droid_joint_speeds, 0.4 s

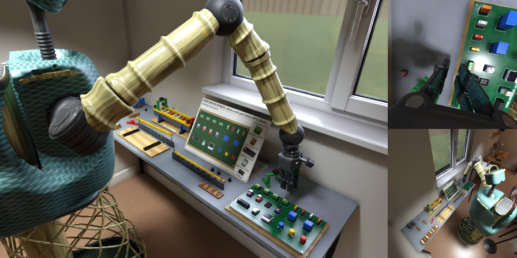R joints 127 7 -17 99 15 -23 55, 755 -445 820, 8 -9 -99, -99 -11 -7, 22. Torso joints 623. Base. Camera 1 -950 1515, 46 75 -47, 85 -52 -1

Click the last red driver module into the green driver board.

[-0.11, 0.37, 0.36, -0.42, 0.17, -0.41, 0.08, 0.80, 0.000, 0.000, 0.000, 0.000]
